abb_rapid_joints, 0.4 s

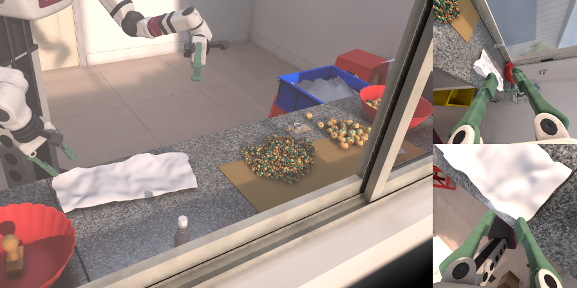R joints -17 66 110 81 -63 38, 335 -425 814, 27 35 -90, -44 -79 -44, 40. L joints 41 -2 73 70 -71 29, 576 -59 949, 22 -95 -21, 5 -20 98, 30. Torso joints 740. Camera 845 -1125 1433, -15 82 -56, 97 23 8
T_ROB_R: MoveAbsJ [-16.9,66.3,110.4,80.9,-62.6,38.1], vmax, fine, tool0;
T_ROB_R: g_MoveTo 39.9;
T_ROB_L: MoveAbsJ [41.3,-2.0,73.4,70.3,-70.9,29.2], vmax, fine, tool0;
T_ROB_L: g_MoveTo 29.7;
Set_torso [740.1];

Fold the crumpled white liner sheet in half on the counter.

T_ROB_R: MoveAbsJ [-16.0,61.8,108.4,77.8,-64.4,36.2], vmax, fine, tool0;
T_ROB_L: MoveAbsJ [41.3,-2.0,73.3,70.4,-70.9,29.1], vmax, fine, tool0;
